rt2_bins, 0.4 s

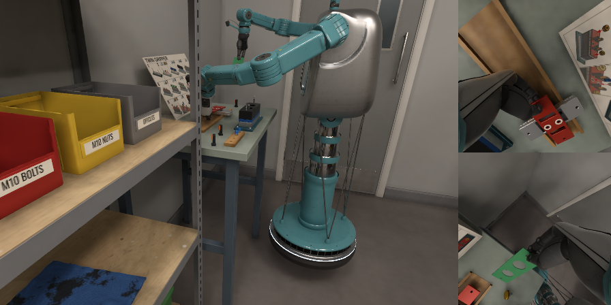R 514 -186 1097, 1 55 -84, -1 -84 -55, 0, tips 15 43 123, 24 47 125, 6 49 124. L 546 204 888, 16 -90 -41, 7 -40 91, 4, tips 12 -37 123, 19 -56 125, 5 -56 125. Base. Camera 81 1425 1210, 26 -89 -37, -96 -29 3

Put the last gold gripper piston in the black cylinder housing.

0 128 128 128 128 128 128 255 128 128 128 128 128 128 128 128 128 128 128 127 128 128 128 212 129 132 129 130 123 128 128 123 128 128 128 128
